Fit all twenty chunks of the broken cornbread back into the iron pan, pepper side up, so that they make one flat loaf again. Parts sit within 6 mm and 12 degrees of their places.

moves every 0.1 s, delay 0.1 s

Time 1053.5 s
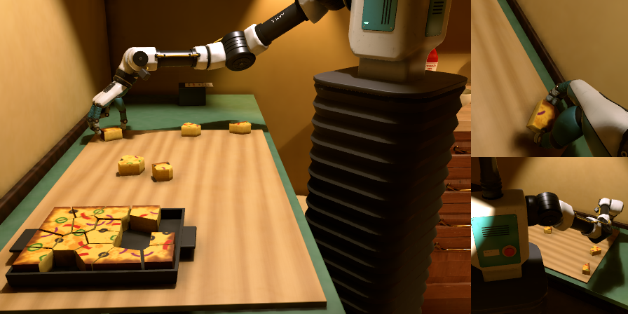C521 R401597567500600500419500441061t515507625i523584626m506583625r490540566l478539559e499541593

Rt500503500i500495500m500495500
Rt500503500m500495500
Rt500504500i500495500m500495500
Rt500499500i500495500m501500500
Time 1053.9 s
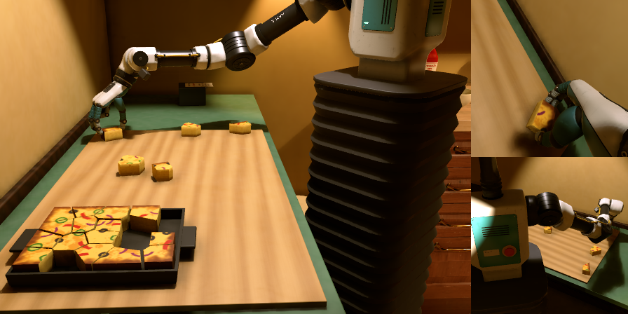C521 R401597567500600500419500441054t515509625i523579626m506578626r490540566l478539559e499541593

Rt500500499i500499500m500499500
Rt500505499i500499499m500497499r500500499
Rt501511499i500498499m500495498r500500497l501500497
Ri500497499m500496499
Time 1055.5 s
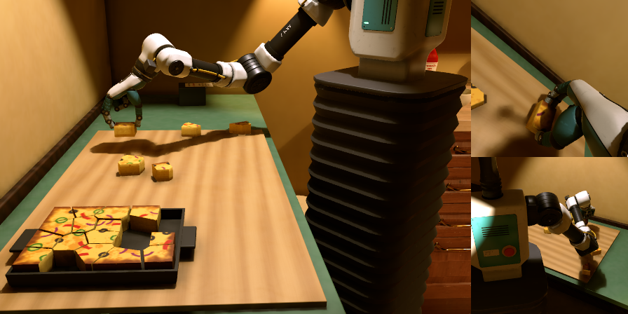C521 R421584537499600500400499493052t515510624i524577626m506577625r490541557l478541552e511556584

R533499448500526499500
R533499448501526499500t501510499r499501499
R534499448501526499500
R533499449501526500500
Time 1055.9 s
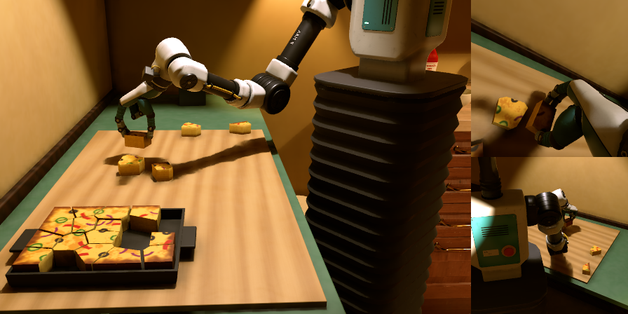C521 R437584512500600499407500536052t515510624i524577626m506577625r490543556l478542551e523564545

R533499449500525500500
R533498450500525499500
R528498458500522499500
R520498470500515500500
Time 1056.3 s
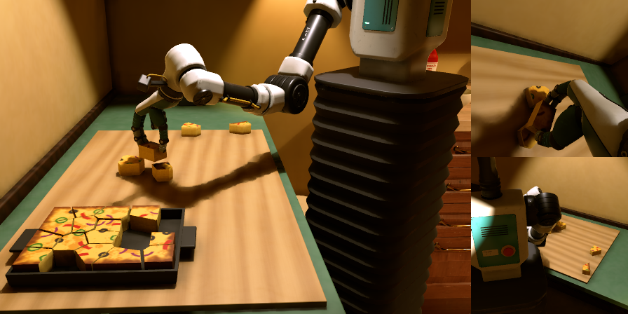C521 R449584494500600500423500564052t515510624i524577626m506577625r490543556l478542551e530559526

R512498483500508500500
R506498493
R502498499500501500500
hold
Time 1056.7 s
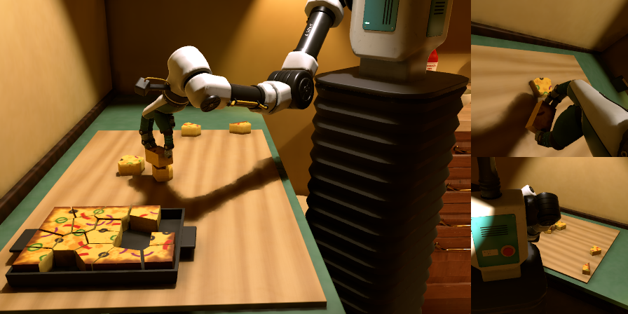C521 R453584488500600500431500572052t515510624i524577626m506577625r490543556l478542551e531555518

hold
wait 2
R501499499
hold
hold
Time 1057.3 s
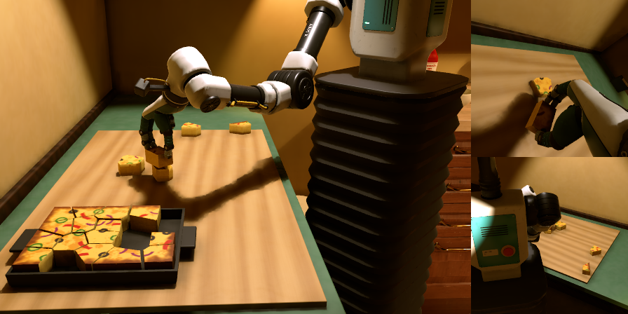C521 R453584487500600500431500572052t515510624i524577626m506577625r490543556l478542551e531555518

hold
B501501499
B502506496
B504512492
B507518488
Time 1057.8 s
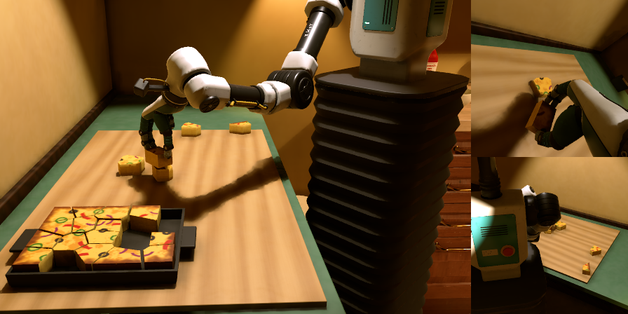C521 R452584488500600500431500573052t515510624i524577626m506577625r490543556l478542551e532554517

B510525485
B513531481
B515537477
B517542473
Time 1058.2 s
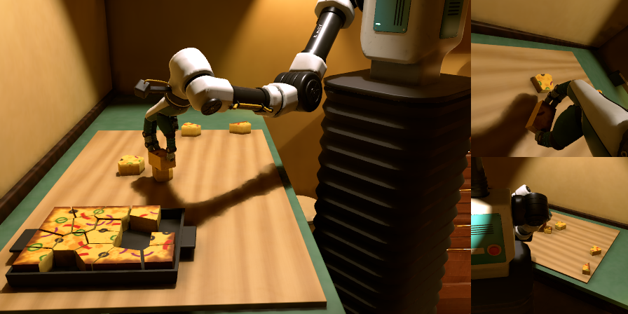C521 R456584482500600500436500576052t515510624i524577626m506577625r490543556l478542551e536554507

B519546470
B521550467
B523555464
B524558463
